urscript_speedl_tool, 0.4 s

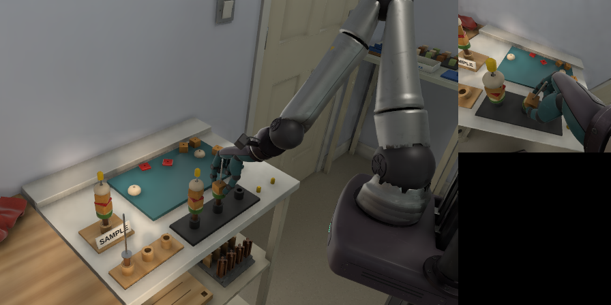R 33 615 784, -25 95 -20, -63 -1 77, 19, tips 14 24 124, 15 71 125, 6 44 63, -10 43 56, -22 41 51. Camera 710, 5 55 83, 100 -9 0

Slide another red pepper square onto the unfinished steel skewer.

speedl(in_tool([-0.005, -0.001, -0.013, 0.00, 0.00, 0.00]), a=5)
rq_move(196)
set_thumb([0.002, -0.002, 0.000])
set_index([0.000, 0.000, 0.000])
set_middle([0.000, 0.000, 0.023])
set_ring([0.000, -0.003, 0.015])
set_little([0.000, 0.000, 0.012])
